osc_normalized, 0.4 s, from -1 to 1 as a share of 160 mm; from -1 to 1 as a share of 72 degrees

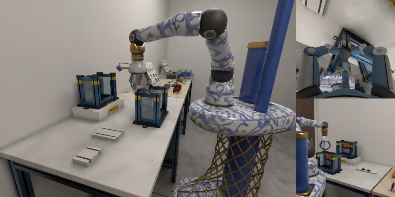R 497 -46 180, -1 -1 -100, -50 -86 1, 31, tips 0 -23 132, 20 12 132, -22 11 133. Base. Camera 603 699 355, -20 -94 -28, -98 20 1

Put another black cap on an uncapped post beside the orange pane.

[0.002, 0.001, -0.017, 0.000, 0.000, -0.018, 0.77, 0.000, 0.000, 0.000, 0.000, 0.000, 0.000, 0.000, 0.000, 0.000, 0.000, 0.000, 0.000]
